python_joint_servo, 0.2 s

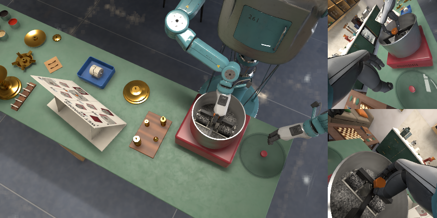R joints 77 16 -101 97 35 -72 87, 478 -2 249, 0 0 -100, 99 13 0, 31, tips 15 23 124, 21 69 125, 3 69 126. L joints 42 55 -43 100 78 -61 -24, 474 258 283, 0 0 -100, -60 80 0, 56, tips 15 -11 124, 21 -82 125, 4 -82 125. Torso joints 437. Base. Camera 987 14 1360, -35 -20 -92, -47 88 -2
right.servo_j([1.353, 0.277, -1.763, 1.692, 0.613, -1.255, 1.524])
right.gripper.move(0.031)
right.move_thumb(0.015, 0.023, 0.124)
right.move_index(0.021, 0.069, 0.125)
right.move_middle(0.003, 0.069, 0.126)
left.servo_j([0.733, 0.957, -0.759, 1.741, 1.360, -1.068, -0.415])
left.gripper.move(0.056)
left.move_thumb(0.015, -0.011, 0.124)
left.move_index(0.021, -0.082, 0.125)
left.move_middle(0.004, -0.082, 0.125)
torso.move(0.437)
base.move(0.000, 0.000, 0.000)

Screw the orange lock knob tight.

right.servo_j([1.331, 0.239, -1.739, 1.666, 0.604, -1.363, 1.627])
right.gripper.move(0.017)
right.move_thumb(0.018, 0.048, 0.117)
right.move_index(0.020, 0.053, 0.121)
right.move_middle(0.004, 0.059, 0.122)
left.gripper.move(0.055)
left.move_thumb(0.015, -0.012, 0.124)
